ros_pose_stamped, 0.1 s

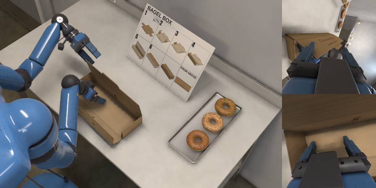R 516 85 20, 51 -3 -86, -7 -100 0, 93. L 580 142 185, 6 -86 -50, 3 -50 86, 94. Base. Camera -57 -720 1356, 44 39 -81, 67 -74 0
right_pose: {position: {x: 0.5158, y: 0.0850, z: 0.0201}, orientation: {x: 0.964, y: -0.033, z: 0.262, w: 0.009}}
right_gripper: {position: 0.0932}
left_pose: {position: {x: 0.5798, y: 0.1419, z: 0.1845}, orientation: {x: 0.866, y: 0.027, z: 0.018, w: 0.498}}
left_gripper: {position: 0.0936}
base: {forward: 0.0000, left: 0.0000, turn_left: 0.000}

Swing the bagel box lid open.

right_pose: {position: {x: 0.5168, y: 0.0854, z: 0.0119}, orientation: {x: 0.965, y: -0.030, z: 0.260, w: 0.007}}
right_gripper: {position: 0.0931}
left_pose: {position: {x: 0.5749, y: 0.1427, z: 0.1822}, orientation: {x: 0.866, y: 0.029, z: 0.015, w: 0.499}}
